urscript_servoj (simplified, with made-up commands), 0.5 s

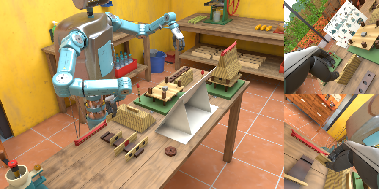R joints 39 67 -42 100 100 -107 -122, 318 -383 886, 1 -1 -100, -87 50 -1, 1, tips 15 38 125, 24 54 126, 6 55 125. L joints 54 46 -24 96 68 -85 -12, 547 294 1018, 0 0 -100, -79 61 0, 27, tips 16 -26 124, 24 -68 126, 6 -68 125. Torso joints 314. Base. Camera 820 -1407 1641, -27 82 -50, 96 28 -5
right: servoj([0.6766, 1.1772, -0.7282, 1.7500, 1.7489, -1.8655, -2.1236])
right: rq_move(252)
right: set_thumb([0.015, 0.038, 0.125])
right: set_index([0.024, 0.054, 0.126])
right: set_middle([0.006, 0.055, 0.125])
left: servoj([0.9341, 0.7983, -0.4111, 1.6793, 1.1858, -1.4849, -0.2029])
left: rq_move(182)
left: set_thumb([0.016, -0.026, 0.124])
left: set_index([0.024, -0.068, 0.126])
left: set_middle([0.006, -0.068, 0.125])
set_torso([0.314])
set_base([0.000, 0.000, 0.0000])

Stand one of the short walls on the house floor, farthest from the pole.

right: servoj([0.8440, 0.9303, -0.7298, 1.7613, 1.7793, -1.7847, -1.5588])
right: rq_move(255)
right: set_thumb([0.016, 0.052, 0.120])
right: set_index([0.022, 0.047, 0.123])
right: set_middle([0.006, 0.049, 0.122])
left: set_middle([0.006, -0.067, 0.125])
